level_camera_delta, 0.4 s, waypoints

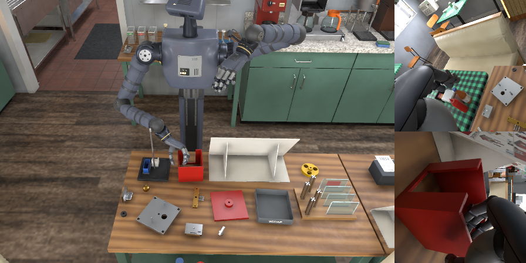R -83 1132 1073, 4 77 -64, 100 0 6, 37, tips 15 21 124, 21 73 125, 4 73 125, -13 73 122, -28 75 109. L 114 644 1036, -13 98 -12, 70 17 69, 96, tips 15 12 123, 21 -106 124, 4 -106 125, -13 -107 122, -28 -104 102. Base. Camera 2000, 1 65 76, 100 -1 0

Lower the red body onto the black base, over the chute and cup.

R500507500500500500500t500500500i500500500m500500500r500500500l500501500 L500500500 B500500500
